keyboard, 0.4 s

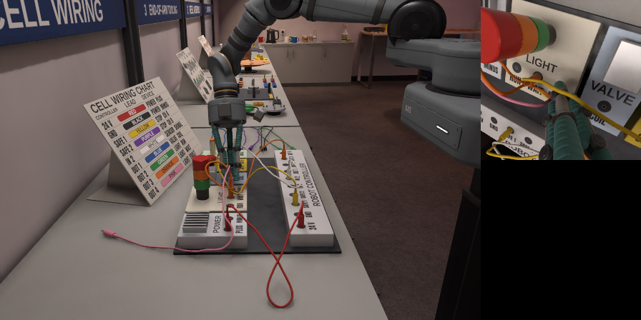R -32 404 892, 5 90 -44, -83 28 48, 16. Base. Camera 475, -1 37 93, 100 2 0

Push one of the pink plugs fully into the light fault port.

> f6 x7
